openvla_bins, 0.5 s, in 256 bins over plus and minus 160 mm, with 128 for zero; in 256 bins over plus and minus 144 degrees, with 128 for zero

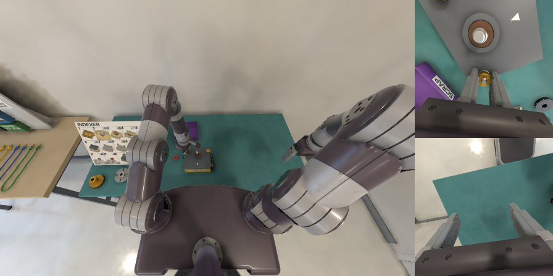R 391 89 605, 0 54 84, -100 0 0, 94. L -131 84 878, 0 54 84, -54 70 -46, 24. Base. Head 0 57. Camera 861, 0 -54 -84

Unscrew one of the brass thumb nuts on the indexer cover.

128 128 128 128 128 128 255 128 128 129 128 97 80 0 128 128 128 128 128
